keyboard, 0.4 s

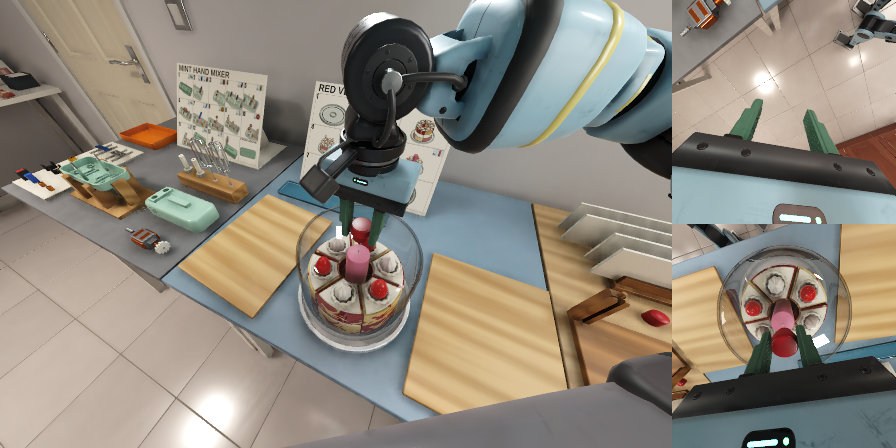R 37 255 228, -1 100 -1, -89 -1 45, 33. L -496 229 135, 0 100 0, 36 0 -93, 58. Base. Camera 455, 0 72 69, 100 0 0

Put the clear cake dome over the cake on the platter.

R> f4 x11
